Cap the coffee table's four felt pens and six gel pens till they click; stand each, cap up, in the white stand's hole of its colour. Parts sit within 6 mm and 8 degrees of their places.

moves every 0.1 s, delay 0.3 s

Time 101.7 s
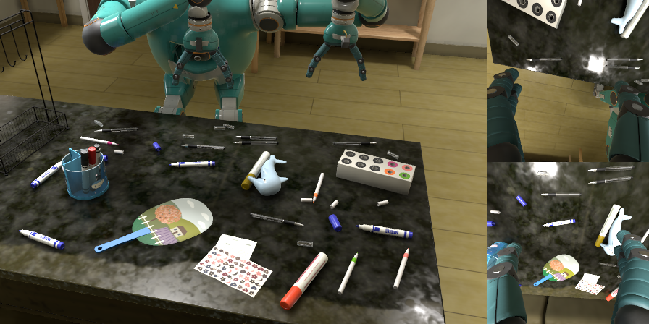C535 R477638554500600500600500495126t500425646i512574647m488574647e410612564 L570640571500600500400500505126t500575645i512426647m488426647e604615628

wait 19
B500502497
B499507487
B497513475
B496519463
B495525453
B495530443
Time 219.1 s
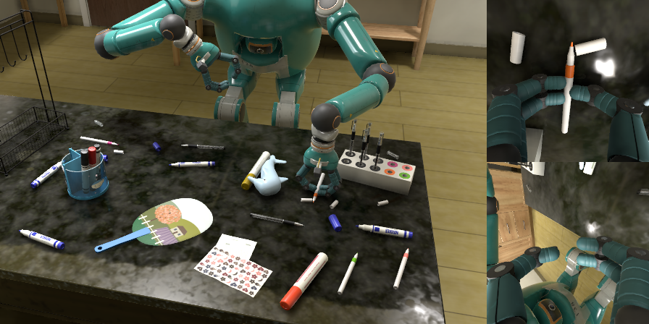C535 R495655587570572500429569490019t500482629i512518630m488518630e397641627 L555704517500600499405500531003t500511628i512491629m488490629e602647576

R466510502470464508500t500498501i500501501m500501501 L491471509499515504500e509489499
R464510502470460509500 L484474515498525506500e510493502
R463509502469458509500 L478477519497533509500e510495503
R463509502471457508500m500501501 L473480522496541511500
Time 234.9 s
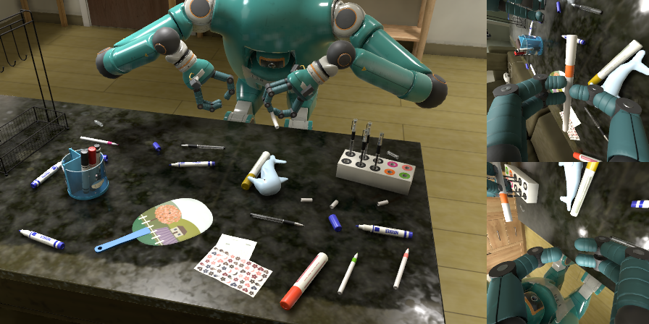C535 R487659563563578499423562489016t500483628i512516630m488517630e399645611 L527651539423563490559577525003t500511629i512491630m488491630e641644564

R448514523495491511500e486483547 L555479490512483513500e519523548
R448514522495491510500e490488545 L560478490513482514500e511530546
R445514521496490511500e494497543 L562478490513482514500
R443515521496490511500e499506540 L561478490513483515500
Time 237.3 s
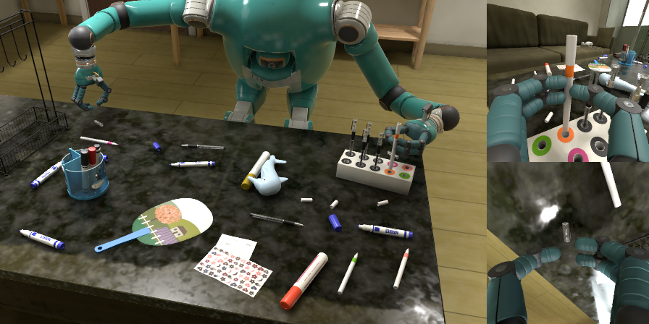C535 R383687607500600500430500429018t500482629i512517630m488517631e396635680 L603669522421500438438501579003t500511629i512491630m488490630e632688628

L501500500
L501502501
L501504501
L501505501
L500505500
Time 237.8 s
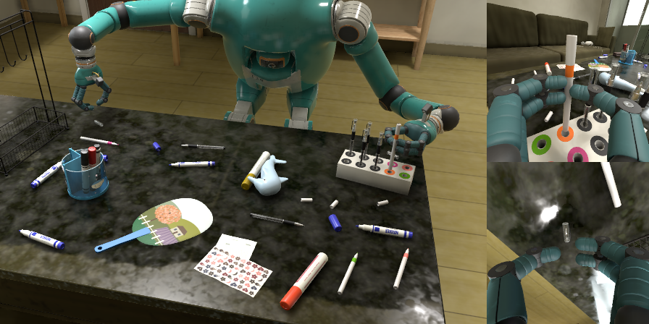C535 R383687607500600500430500429018t500482629i512517630m488517631e396635680 L603669523421500438438501579003t500511629i512491630m488490630e632688629

L500505500
L500505500
L500505500
L500506500
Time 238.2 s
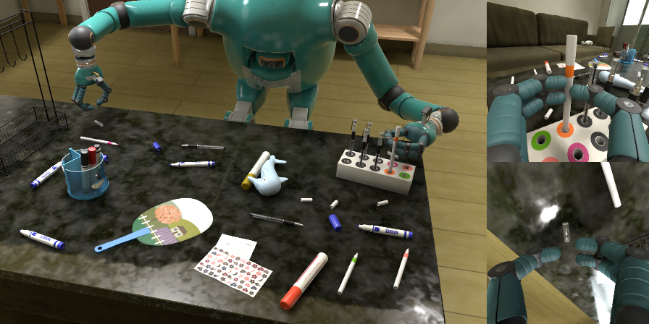C535 R383687607500600500430500429018t500482629i512517630m488517631e396635680 L603671523421500439439501579003t500511629i512491630m488490630e631689629

L500506500
L500506500
L500505500
L500505500
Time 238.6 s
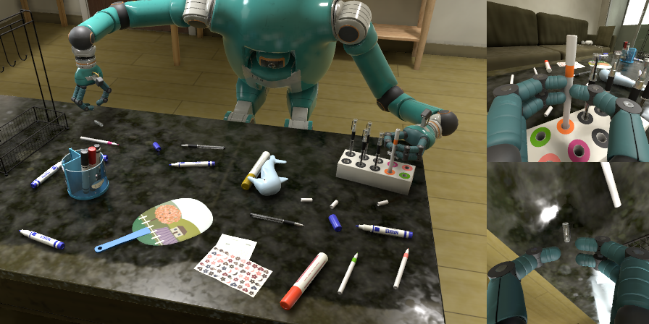C535 R383687607500600500430500429018t500482629i512517630m488517631e396635680 L603673523421500438438501579003t500511629i512491630m488490630e630689629

L500506501
L500506501
L500505501
L500505500
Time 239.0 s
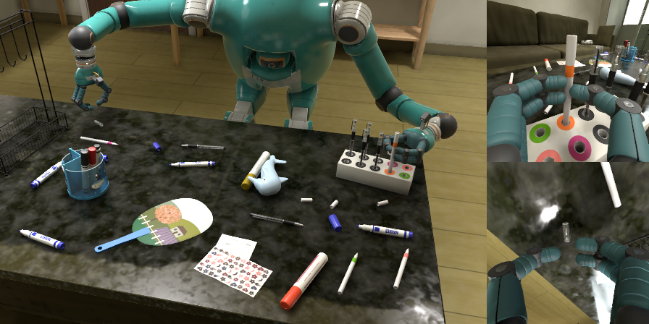C535 R383687607500600500430500429018t500482629i512517630m488517631e396635680 L603676523421500438438501579003t500511629i512491630m488490630e629690629

L500506500
L500506500
L500506500
L500504500
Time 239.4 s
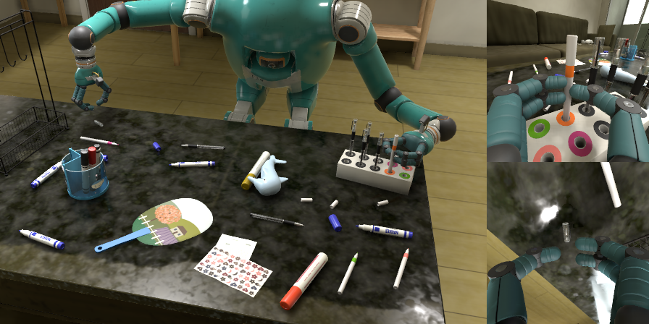C535 R383687607500600500430500429018t500482629i512517630m488517631e396635680 L603678523421500439439501579003t500510629i512491630m488490630e629690630

L500502500
hold
hold
Lt500488492i500512492m500511494
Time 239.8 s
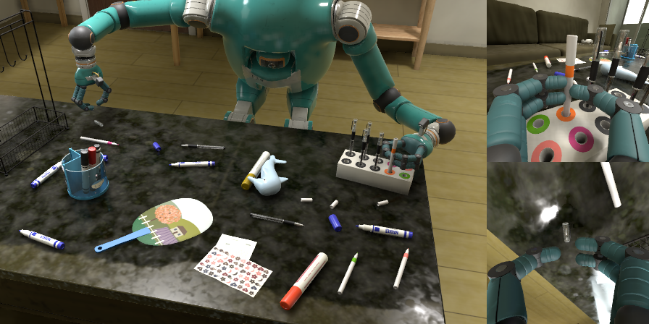C535 R383687607500600500430500429018t500482629i512517630m488517631e396635680 L603680523421500438438501579003t500510629i512491630m488490630e628691630

Lt500494497i500506497m500505498
Lt500501500i500499500m500499500
Lt500502500i500498500m500498500
Lt500503500i500497500m500497500
Lt500504500i500496500m500496500
Lt500507500i500492500m500493500
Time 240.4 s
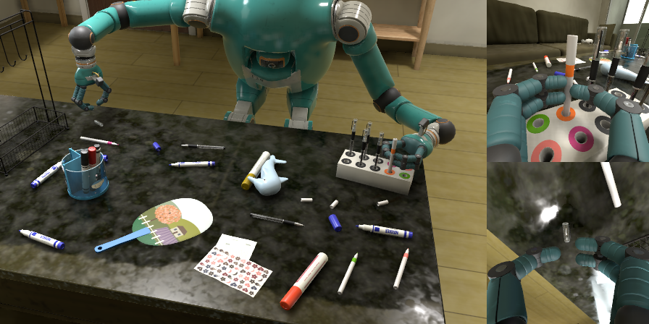C535 R383687607500600500430500429018t500482629i512517630m488517631e396635680 L603680523421500438438501579005t500512629i512490630m488489630e628691630

Lt500506500
hold
Lt500502500
Lm500499500
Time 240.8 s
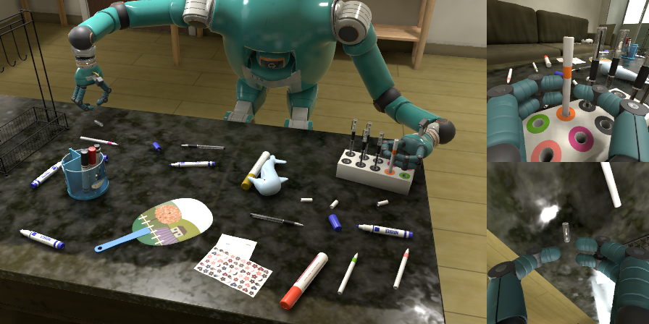C535 R383687607500600500430500429018t500482629i512517630m488517631e396635680 L603680523421500438438501579018t500518629i512483630m488483630e628691630

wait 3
L501499500
L504498503
L508497506
L512488509
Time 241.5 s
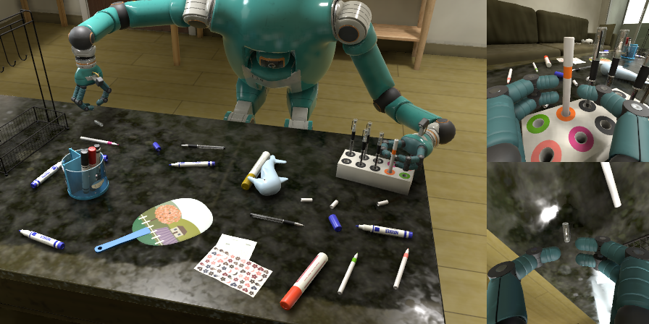C535 R383687607500600500430500429018t500482629i512517630m488517631e396635680 L603680523421500438438501579022t500520629i512481630m488481630e628691630

L515476511
L515459511
L511445511t500498500i500501500m500501500
L498446509497502496500
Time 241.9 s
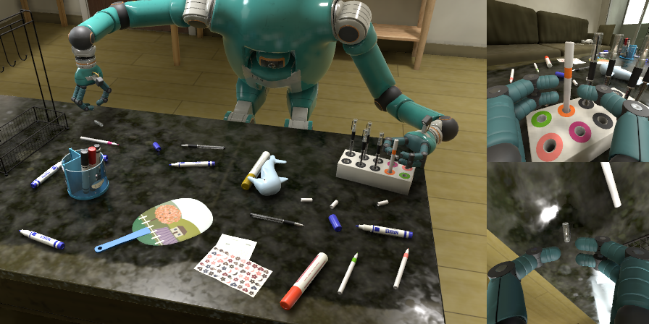C535 R383687607500600500430500429018t500482629i512517630m488517631e396635680 L607676526421500438438501579022t500520629i512481630m488481630e631688632

L483458506494504490500t500499500
L466474503489507482500t500498499i500501500m500501500
L450487502485510476500t500495498i500504499m500504499
L440495502483513473500t500500501i500501500m500500501e509493473
